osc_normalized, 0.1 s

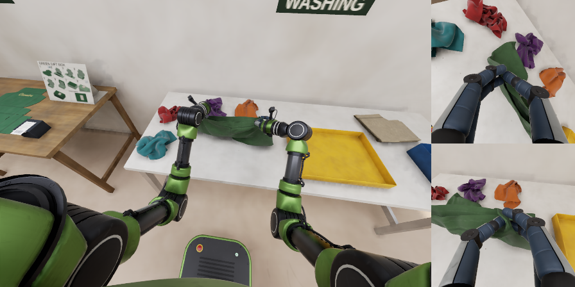R 702 -144 258, 85 18 -49, 24 -97 6, 0, tips 0 -1 143, 12 7 148, -12 12 143. L 703 180 260, 61 27 -74, 66 -69 29, 0, tips 0 8 145, 12 -3 148, -12 -4 147. Base. Head 8 52. Camera 108 10 790, 61 9 -79, 14 -99 0

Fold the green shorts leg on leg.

[0.000, 0.000, 0.000, 0.000, 0.000, 0.000, 1.00, 0.000, 0.000, 0.000, 0.000, 0.000, 0.000, 0.000, 0.000, 0.000, 0.000, 0.000, 0.000, 0.000, 0.000, 0.000, 1.00, 0.000, 0.000, 0.000, 0.000, 0.000, 0.000, 0.000, 0.000, 0.000, 0.000, 0.000, 0.000, 0.000, 0.000]
